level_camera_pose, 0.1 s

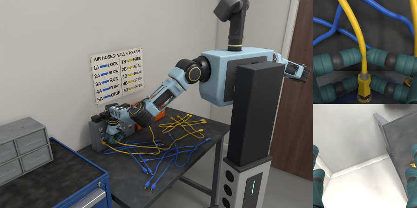R 569 517 1422, 0 100 0, -89 0 -45, 112, tips 19 -66 131, 19 66 131, -19 66 131, -19 -66 131. L -256 698 1127, -2 100 2, -64 0 -77, 2, tips 19 8 108, 19 -10 108, -19 -13 108, -19 12 107. Base. Camera 1549, -1 37 93, 100 2 0
R642629606500600500411500455112t500500500i500500500m500500500r500500500 L436674532498600502436500423002t500500500i500500500m500500500r500500500 B500500500

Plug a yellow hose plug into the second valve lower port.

R642629605500600500411500455112 L434674534497600502436500424000t500489490i500517485m500516487r500485488
